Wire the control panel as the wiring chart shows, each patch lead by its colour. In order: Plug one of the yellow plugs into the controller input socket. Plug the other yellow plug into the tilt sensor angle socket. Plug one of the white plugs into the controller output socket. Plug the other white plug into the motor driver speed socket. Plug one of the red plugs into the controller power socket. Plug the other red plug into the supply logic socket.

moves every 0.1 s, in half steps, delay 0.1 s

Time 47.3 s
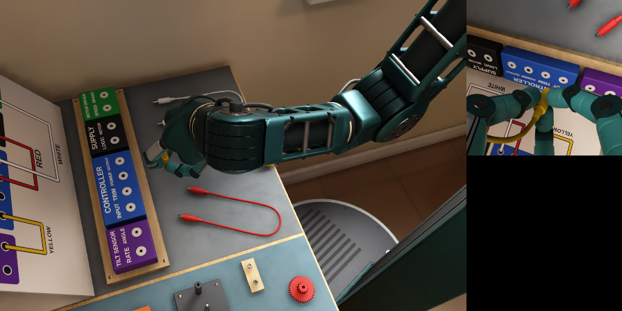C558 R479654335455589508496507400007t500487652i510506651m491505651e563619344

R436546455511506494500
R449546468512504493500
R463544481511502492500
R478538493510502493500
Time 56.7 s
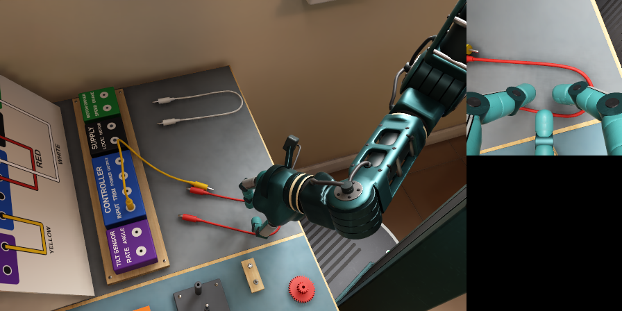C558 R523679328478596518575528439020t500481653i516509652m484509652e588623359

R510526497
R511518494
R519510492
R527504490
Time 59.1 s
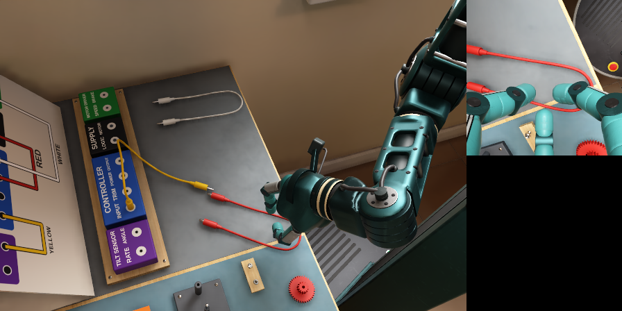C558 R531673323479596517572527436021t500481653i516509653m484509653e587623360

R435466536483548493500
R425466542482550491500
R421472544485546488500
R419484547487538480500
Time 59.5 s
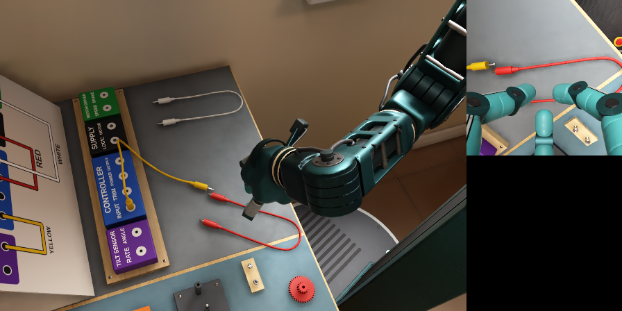C558 R518667330489599510549514414021t500481653i516509653m484509653e582623353

R417496548488532473500
R420504546489524470500
R431508541489518470500
R449506532489512474500
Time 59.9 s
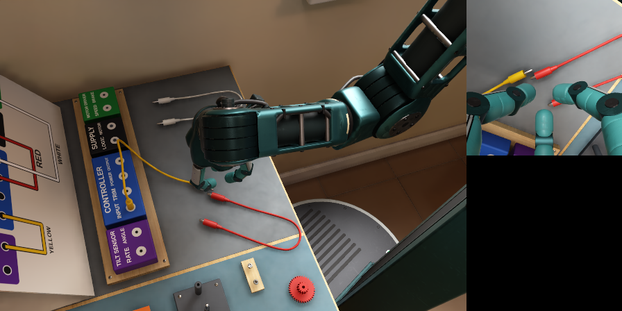C558 R502665339509600501528498404021t500481653i516509653m484509653e562619346

R466502522491508482500
R483500511
hold
R500500500500500500500
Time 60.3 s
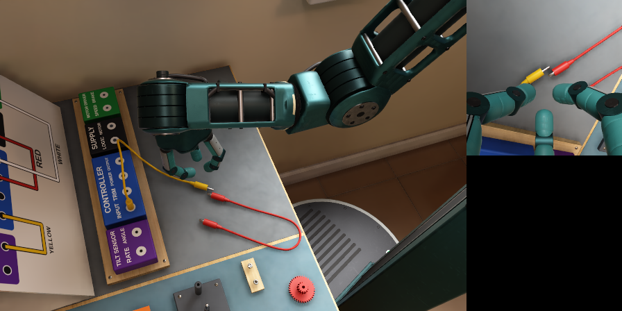C558 R494666344523597493521488403021t500481653i516509653m484509653e548614346

hold
R500500500
R500502500
R502514499
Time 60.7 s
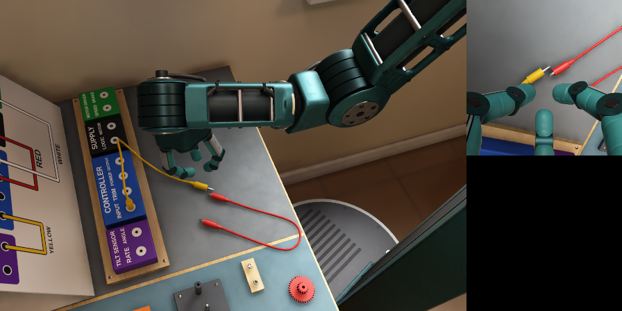C558 R494666344523597493520488403021t500481653i516509653m484509653e548614346

R502526499
R502544499499500498500
R501554502
R499552503
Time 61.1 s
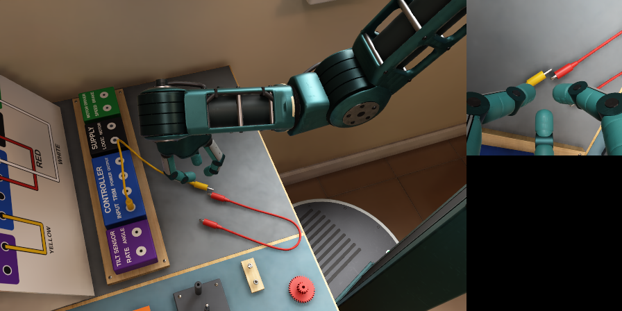C558 R494671344524597493520488403021t500481653i516509653m484509653e548614346

R500542500498502501500
R500532500
R500526500
R500520500
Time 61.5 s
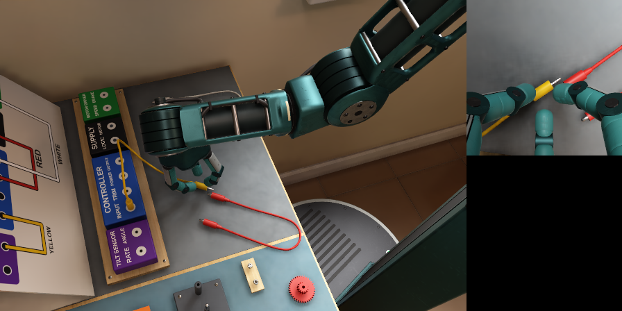C558 R494681344525597492520487403021t500481653i516509653m484509653e547614347

R500516500
R500510500
R500506500
hold
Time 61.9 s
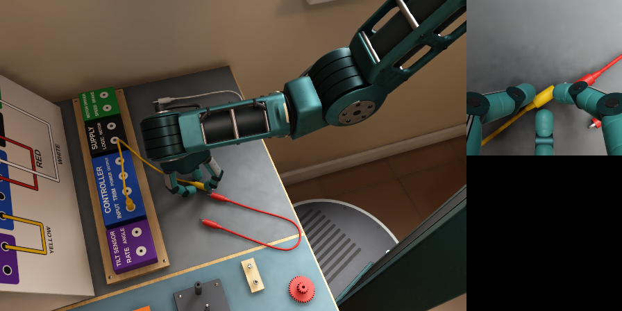C558 R494684344524597492520487403021t500481653i516509653m484509653e547613346

hold
hold
R504504500
R506504499
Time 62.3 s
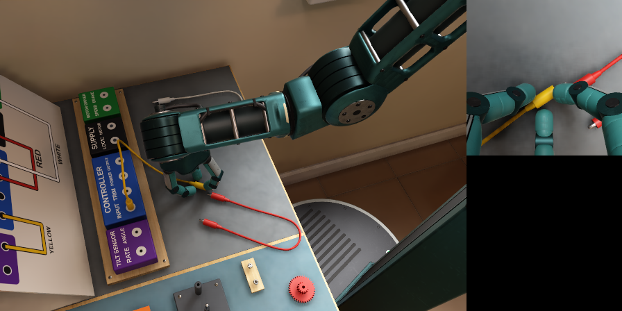C558 R494684344524597492520487403021t500481653i516509652m484509653e547613346

R508504498
R506504499
R504504498
R504504498499500498500t500503500m503498500
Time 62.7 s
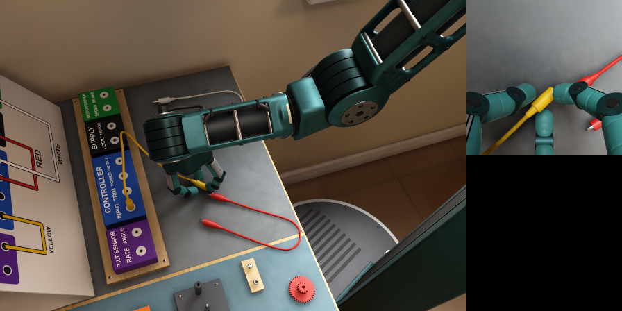C558 R495685344524597492520487403021t500482653i516509652m484509653e548614346

R504506498497500495500t500506500m505497500
R503506501497500490500
R503506501495500487500t500501500m505497500
R504508500495500487500t500504498i494497498m506496497
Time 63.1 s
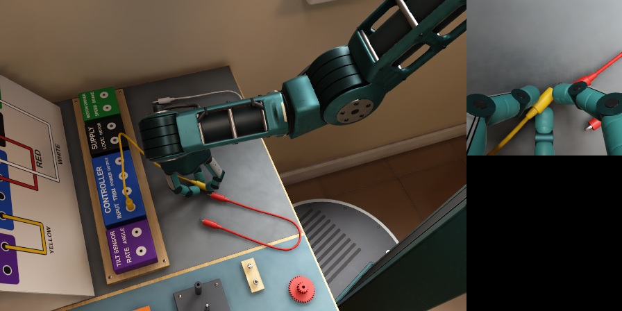C558 R495685344528596491519485403015t500486653i516509652m487508653e546613346

R506508499497500490500t500507496i490494495m509495494
R506508499498500492500t500509496m510494494
Rt500509496i492495496m512493494
R504504500t500510496i491495496m513493493
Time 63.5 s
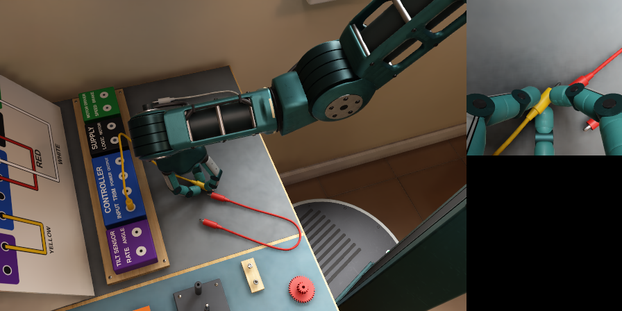C558 R495685344534593489518482403011t500487652i513507651m488507652e542610346

R504500500i490494495m514492492
R504496500t500511495i489494494m514491491
R504488500t500512494i488493494m515490491
R502478499t500513493i488493493m516490490
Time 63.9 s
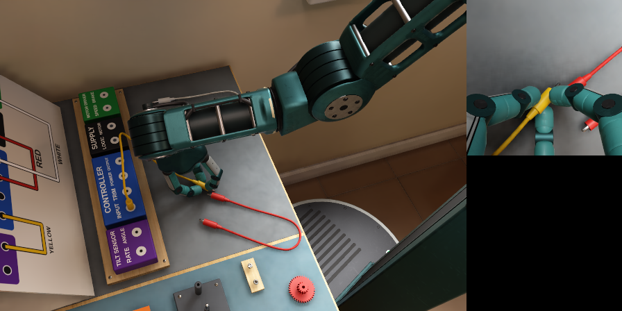C558 R496684344535593489518482403011t500487652i513507651m489507652e542610346

R500474500t500514493i487492492m517489490
R500474500m517489490
R500484500m516489490
R500494500i487492492m516489489
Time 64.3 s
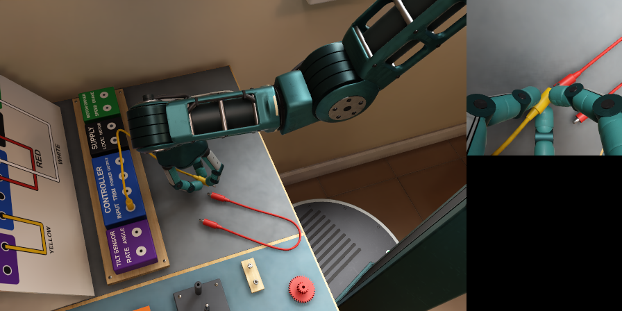C558 R496679343534593489518482403010t500487652i512507652m489506652e543611347

Rm516489489
Ri487492492m516489489
R500498500501498502500i487492492m516489490
R498492496503496510500i487492492m516488490
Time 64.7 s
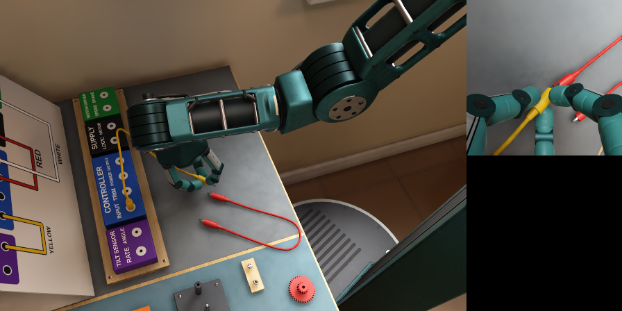C558 R496679343535593489518482403010t500487652i512507652m489506652e543611347

R496484493504492520500i487492492m516488490
R495470491505488536500i487492492m516488490
R494456489507484548500i487492492m516488489
R491446482507480557500t500516491i485490490m518486487
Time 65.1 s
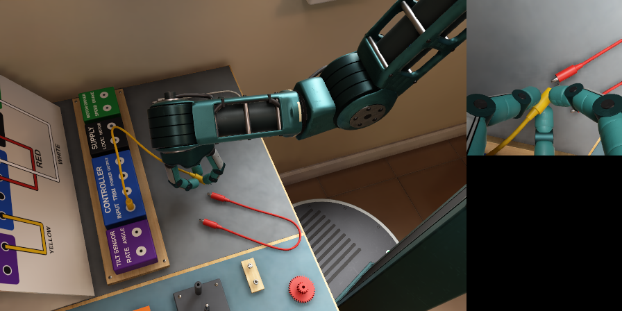C558 R494674342516598494527489404010t500487652i512507652m489506652e551615347

R482444475506476562500t500518490i483489488m520485485
R471450463502472564500t499520489i480488486m522484483
R461462453500468564500i481488487m522484484
R454480447498466560500i481488487m521484484
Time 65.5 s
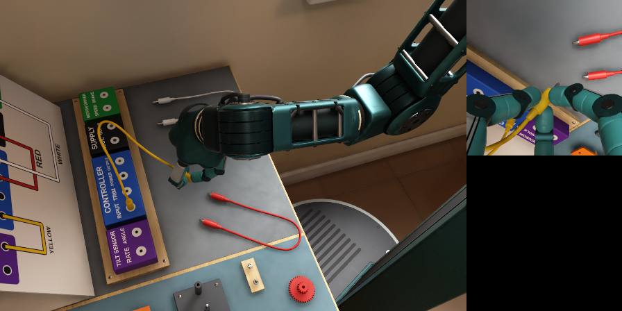C558 R489663336473596495545509411010t500487652i512507651m489506652e570621349

R450492445497464554500t499519490i481488487m521484484
R448502444497464547500i481488487m521484484
R447510447496464540500i481488487m521483484
R451522454495464534500t499519489i481488487m521483484
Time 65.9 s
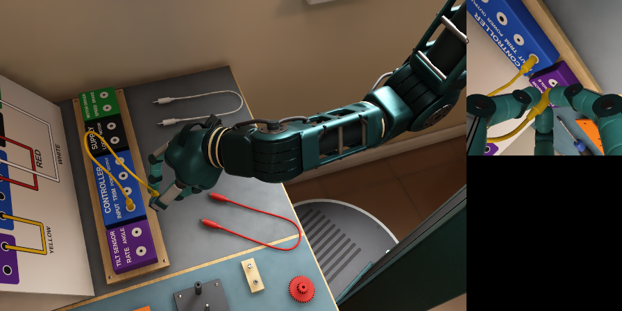C558 R477661324443580483560527425010t500487652i512507651m489506652e579623352

R458534463495466525500t499519489i481488487m521483484
R474538476497474515500t499519489i481488487m521483484
R485534488497482508500t499519489i481488487m521483484
R494522497499490503500t499517491i484489489m518484487
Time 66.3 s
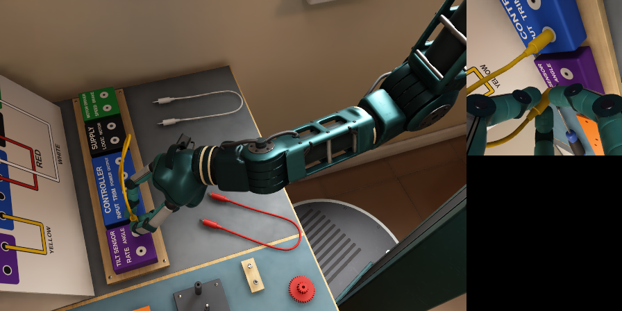C558 R470667317436570468570535438010t500487652i512507652m489506652e578623352

Rt499513493i488492492m514486490
Rt499514493i488492493m514486490
Rt499514492i488492492m514486489
Rt499515492i488492492m514486489
Rt499515492i488492492m514486489
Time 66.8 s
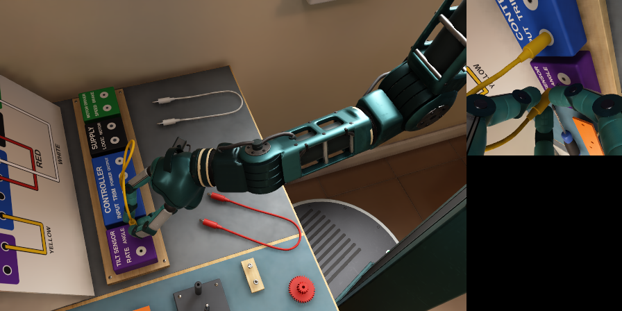C558 R469669316437570466572535440010t500487652i512507652m489506652e578623352

R502504499502498499500t499515493i488492493m514486490
R501506497504498495500t499515493i489492493m514486490
Rt499515492i489492492m514486489
R500502500t499515492i489492493m514486490
